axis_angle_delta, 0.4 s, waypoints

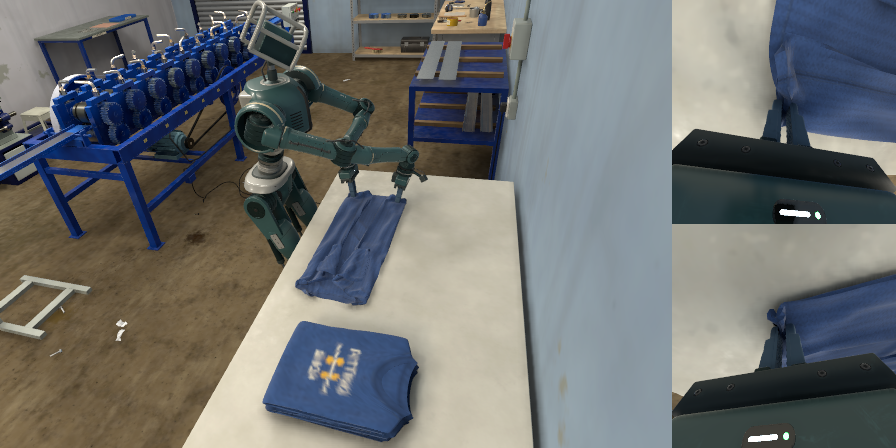R 508 25 819, -19 -7 -98, -7 -99 8, 8. L 311 39 819, 17 -10 -98, -7 -99 9, 9. Base. Camera 727 -1531 1817, -25 77 -58, 96 26 -7

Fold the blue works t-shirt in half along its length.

right position: 0.0 0.0 0.0; gripper: 0.3
left position: 0.1 0.0 0.0; rotation: 0.65 0.46 0.60 0.1; gripper: 0.4
